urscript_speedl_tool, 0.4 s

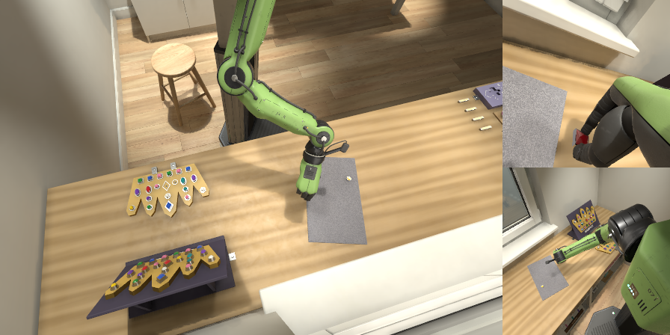R 190 801 272, 4 100 -6, -30 -5 -95, 6, tips 15 32 125, 15 62 126, 6 45 64, -11 42 57. Base. Camera 882, 0 91 42, 100 0 0

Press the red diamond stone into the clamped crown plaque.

speedl(in_tool([-0.204, 0.079, 0.030, -0.06, 0.01, 0.13]), a=5)
rq_move(255)
set_thumb([0.000, 0.000, 0.000])
set_index([0.000, 0.000, 0.000])
set_middle([0.000, 0.000, 0.000])
set_ring([0.000, 0.000, 0.000])
set_base([0.000, 0.000, 0.000])
